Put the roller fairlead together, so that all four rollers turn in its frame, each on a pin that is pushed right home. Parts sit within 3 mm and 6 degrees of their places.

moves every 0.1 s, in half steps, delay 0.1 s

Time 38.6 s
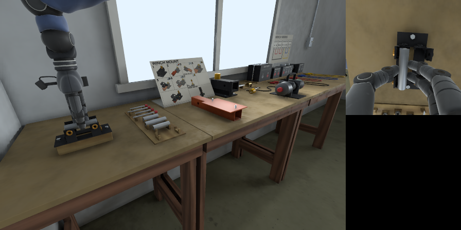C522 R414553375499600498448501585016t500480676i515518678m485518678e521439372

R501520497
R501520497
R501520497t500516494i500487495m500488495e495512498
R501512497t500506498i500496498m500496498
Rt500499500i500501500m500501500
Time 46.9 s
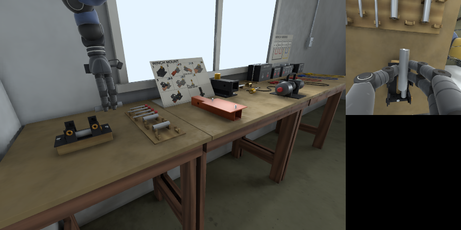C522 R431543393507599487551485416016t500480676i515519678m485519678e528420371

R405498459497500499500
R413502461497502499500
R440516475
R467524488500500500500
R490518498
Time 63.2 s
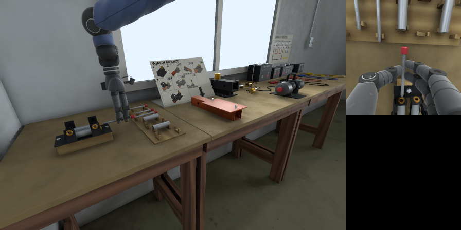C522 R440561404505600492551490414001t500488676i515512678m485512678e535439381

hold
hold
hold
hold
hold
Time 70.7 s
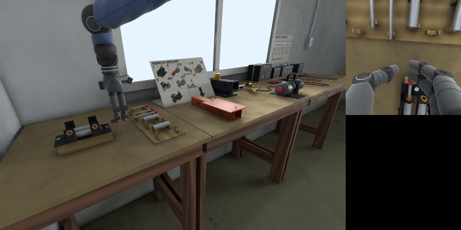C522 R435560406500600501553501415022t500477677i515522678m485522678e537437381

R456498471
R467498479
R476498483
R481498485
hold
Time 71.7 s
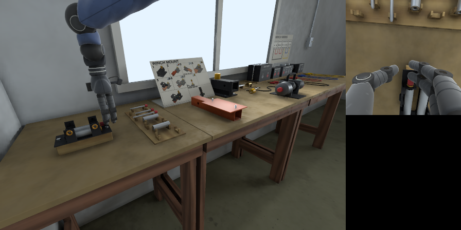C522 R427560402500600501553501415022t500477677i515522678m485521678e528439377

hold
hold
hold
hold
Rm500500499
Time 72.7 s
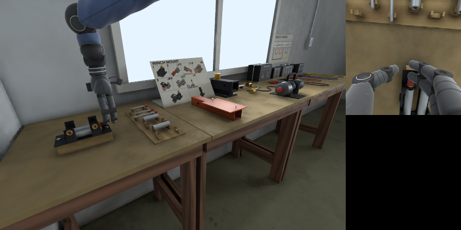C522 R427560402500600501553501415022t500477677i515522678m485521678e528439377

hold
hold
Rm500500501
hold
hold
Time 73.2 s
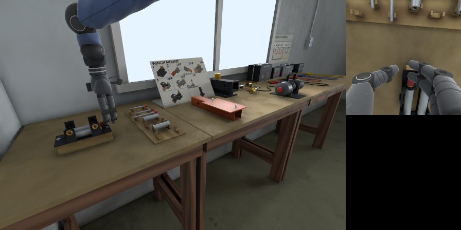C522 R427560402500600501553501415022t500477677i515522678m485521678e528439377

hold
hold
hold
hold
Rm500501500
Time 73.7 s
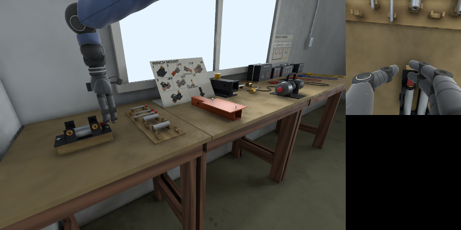C522 R427560402500600501553501415022t500477677i515522678m485521678e528439377

hold
hold
hold
hold
hold
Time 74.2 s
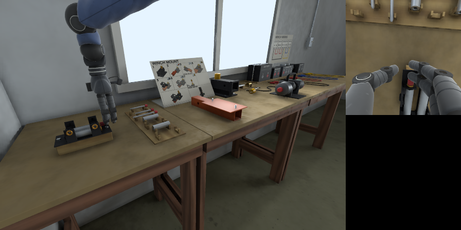C522 R427560402500600501553501415022t500477677i515522678m485522678e528439377

hold
hold
hold
hold
hold
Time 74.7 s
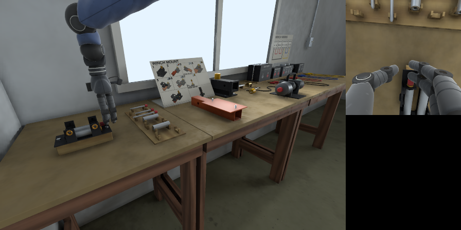C522 R427560402500600501553501415022t500477677i515522678m485522678e528439377

hold
hold
R508494503
R528488515498502501500
R550486537497502499500m500500499e536490518
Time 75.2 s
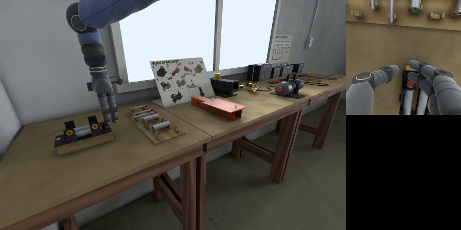C522 R428559402500600501553501415022t500477677i515522678m485522678e529438377

R565486552496502497500m500499500
R571484565494502496500t500504499i500497499m500497499
R572484571494500496500t500502500i500498500m500498500
R571486574494500496500t500505498i500496499m500497499
R572490571493500495500t500499500i500501500m500501500
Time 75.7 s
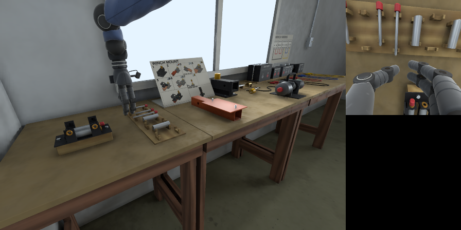C522 R446556418502600496553496415018t500479676i515520678m485520678e541435383

R569492566493500495500t500499500i500500501m500500501
R561496558495500496500t500498501i500501501
R546508542498500496500
R528520524498500496500
R512516510
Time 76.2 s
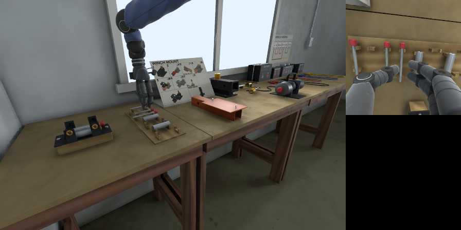C522 R462557434505599491552490415019t500479676i515520678m485520679e547436386

R500504500
hold
hold
hold
hold
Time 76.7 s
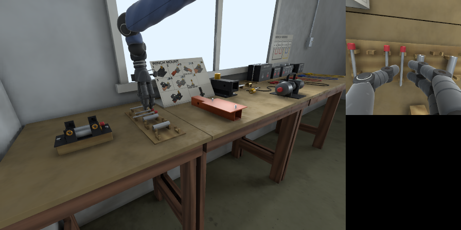C522 R463558435505599491552489415019t500479676i515520678m485520679e547438386

hold
hold
hold
hold
hold
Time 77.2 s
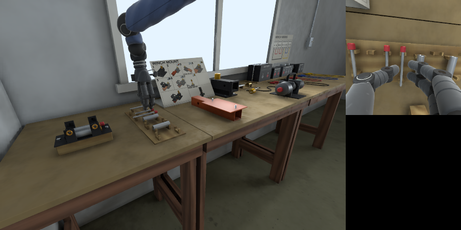C522 R462558435505599491552489415019t500479676i515520678m485520679e547438386

hold
hold
hold
hold
hold
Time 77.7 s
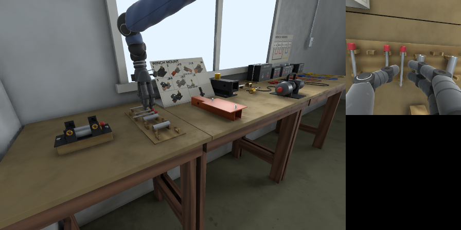C522 R462558435505599491552489415019t500479676i515520678m485520679e547438386

hold
hold
hold
hold
hold
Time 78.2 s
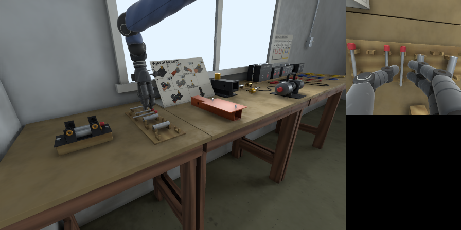C522 R462558435505599491552489415019t500479676i515520678m485520679e547438386

hold
hold
hold
hold
hold
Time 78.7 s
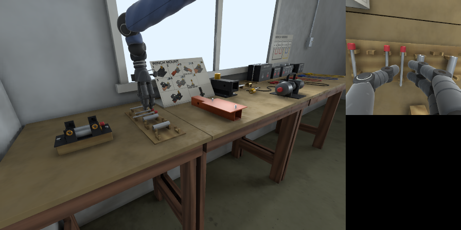C522 R462558435505599491552489415019t500479676i515520678m485520679e547438386

hold
hold
R498512496
R495528496501502502500
R497536495
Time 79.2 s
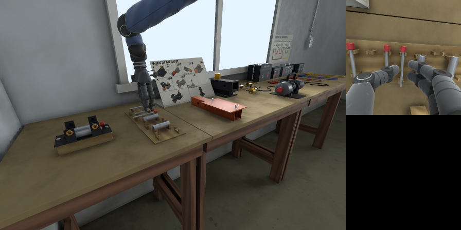C522 R462560435505599491552489415019t500479676i515520678m485520679e546438386

R498532496
R498526496
R498520496t500504500i500495499m500495499
R500510496t500505500i500494499m500494499
R501502497i500494500m500494500
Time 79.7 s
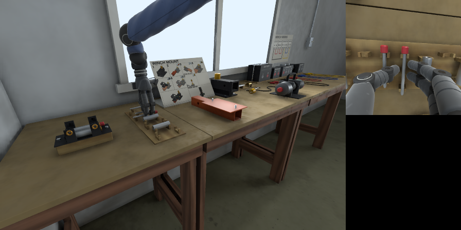C522 R462568434505599491551490415013t500481676i515517678m485517678e546444387

R501498497t500505500i500495500m500495500
Rt500505500i500496500m500495500
Ri500495500m500498500
Rt500503499i500497499m500497499
Rt500510495i500491496m500491496
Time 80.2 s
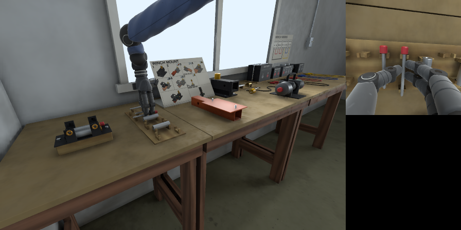C522 R462569434505599491551490415005t500486677i515513679m485513679e547444387

Rt500518491i500485493m500484493
Rt500520489i500483492m500483492
Rt500520490m500482493
hold
hold
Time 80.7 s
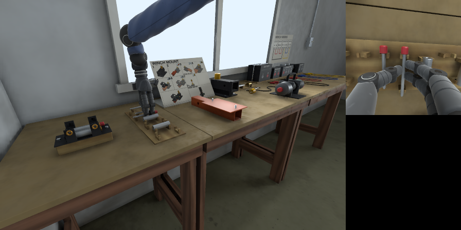C522 R462569434505599491551490415002t500488676i515512678m485512678e547444387

R499488498m500483492e483496493
R499480498e486494494
R500472496e488490495
R500468496e491490496
R501464497
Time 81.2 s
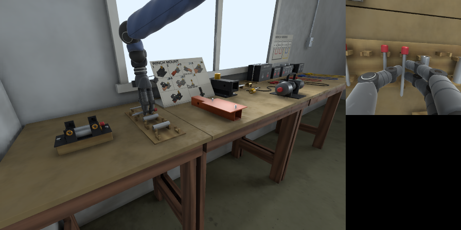C522 R462565434505599491551490415001t500487676i515512678m485511678e546441386

R501468497
R500480496499500498500
hold
R498498496
hold
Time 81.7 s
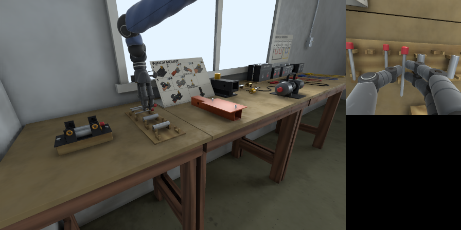C522 R462560434505599491551489415001t500487676i515512678m485511678e547438386

hold
hold
hold
hold
hold
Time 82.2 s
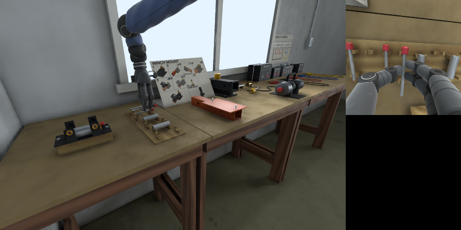C522 R462560434505599491551489415001t500487676i515512678m485511678e547438386

hold
hold
hold
hold
hold
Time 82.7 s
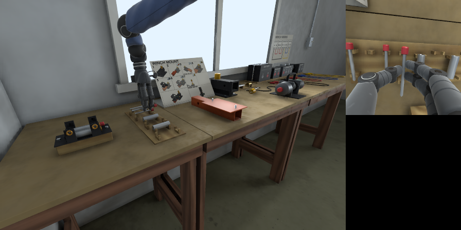C522 R462560434505599491551489415001t500487676i515512678m485511678e547438386

hold
hold
hold
hold
hold
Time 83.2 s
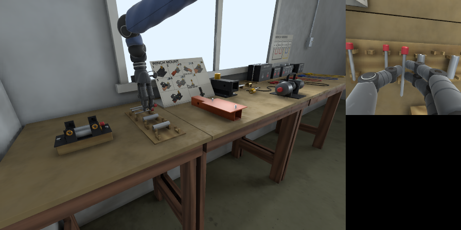C522 R462560434505599491551489415001t500487676i515512678m485511678e547438386

hold
R494494474
R485494449
R478492426501498502500
R471490413
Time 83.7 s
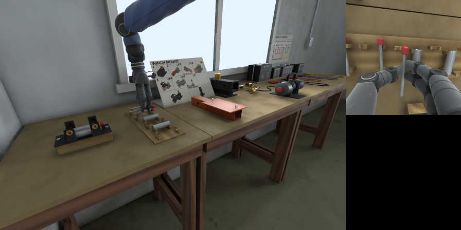C522 R460559425505599491552490415001t500487676i515512678m485511678e549436386

R470488405
R470488401
R470492405
R472496415
R474506437498500501500
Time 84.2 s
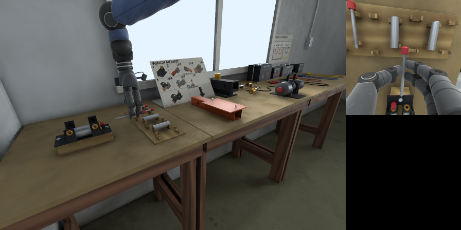C522 R452558401504600492552491415001t500487676i515512678m485511678e549434386

R472514458
R476516474
R480510483e476510492
R489502492
R495498496
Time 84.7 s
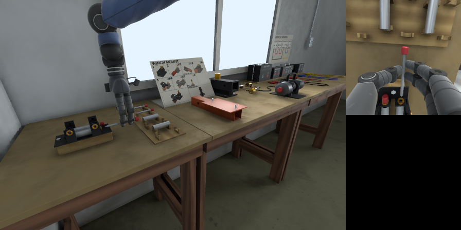C522 R446561395504600491552490415001t500487676i515512678m485511678e544436384

hold
R501498497
hold
R498498496
R490500494
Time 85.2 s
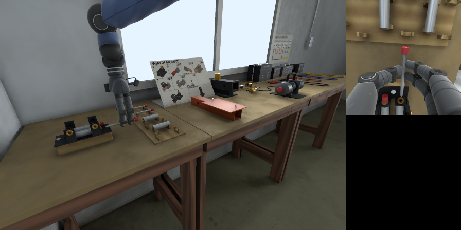C522 R446561395504600491552490415001t500487676i515512678m485511678e544436384

R484500490502498499500
R480500488
R479498486
R482498487
R482498487
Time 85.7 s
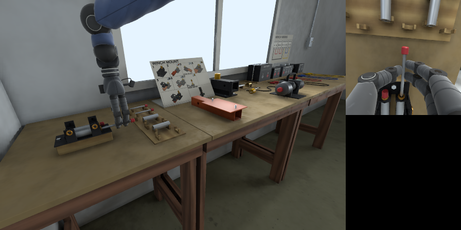C522 R442561393504600492553491416001t500487676i515512678m485511678e540437383

R480498488
R480500488t500515494i500487495m500487495
R488500490t500505498i500496498m500495498
Rt500499500i500501500m500501500
Rt500498500i500502500m500502500
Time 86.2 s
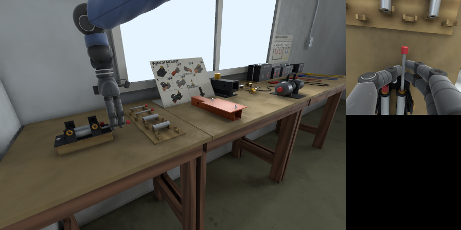C522 R439562390504600492553491416004t500486676i515513678m485512678e536438381

Rt500497500i500503500m500503500
Rt500496500i500504500m500504500
Rt500492500i500507500m500508500
Rt500494500
hold
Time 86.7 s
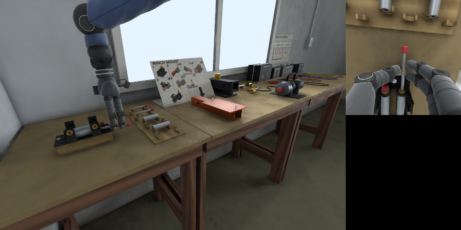C522 R438562390504600492553491416018t500479676i515519678m485520678e536438381

Rm500502500
Ri500501500
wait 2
R512498505
R527498513502502499500
R545496522
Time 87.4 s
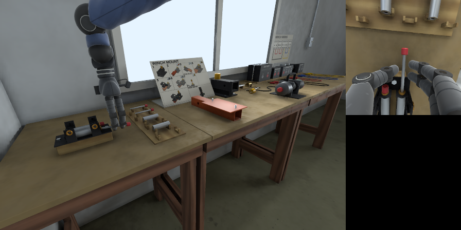C522 R441562392504600492552491415021t500478676i515521678m485521678e539438382

R557496527
R562496533
R558498535e549494517
R545500535504500503500
R529504535509500504500
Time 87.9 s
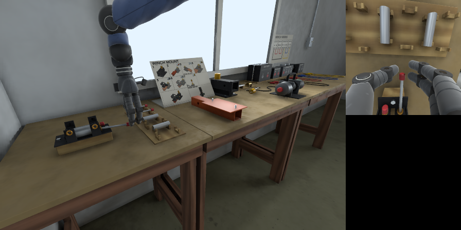C522 R455562400504600493552492415021t500478676i515521678m485522678e550436387

R506508529512500505500
R489510522512500505500
R480506506
R478500493
R479498486501500502500
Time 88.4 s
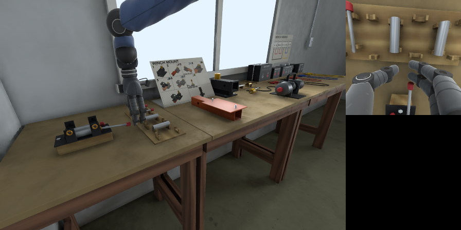C522 R454564406500600500552500415021t500478676i515521678m485522678e553436388

R481496485
R478484484
R471474483
R461478477
R456488471
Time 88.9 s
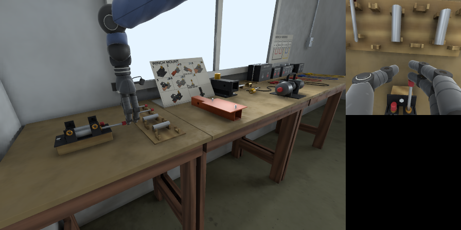C522 R448561403499600500552501415021t500478676i515521678m485522678e550436387

R455496469
R453498466
R450500463e449506479
R449500466
R457498473
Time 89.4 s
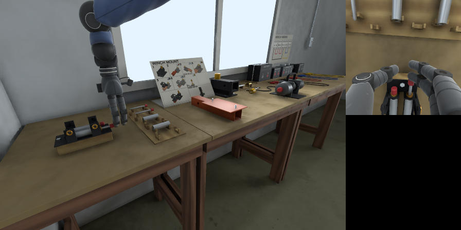C522 R438561396500600500553500415021t500478676i515521678m485521678e540436383

R467496479
R478496487
R483498489
hold
hold
